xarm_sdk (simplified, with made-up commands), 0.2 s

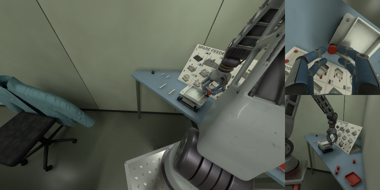R 588 -362 114, 0 0 -100, 58 81 0, 31, tips 18 -23 146, 18 23 146, -18 23 146, -18 -23 146. Base. Camera 307 166 527, 66 -21 -73, -30 -95 0
arm.set_servo_cartesian([587.7, -361.8, 113.6, 179.9, 0.0, 144.5])
arm.set_gripper_position(206)
arm.move_thumb(18.0, -23.2, 146.3)
arm.move_index(18.4, 23.3, 146.5)
arm.move_middle(-18.4, 23.2, 146.5)
arm.move_ring(-18.4, -23.4, 146.5)
base.move(0.0, 0.0, 0.0)

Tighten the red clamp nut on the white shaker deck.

arm.set_servo_cartesian([591.7, -355.7, 113.6, 179.9, 0.0, 172.0])
arm.set_gripper_position(207)
arm.move_thumb(18.8, -22.5, 146.0)
arm.move_index(18.4, 23.9, 146.5)
arm.move_middle(-18.4, 23.8, 146.0)
arm.move_ring(-18.4, -23.7, 146.5)
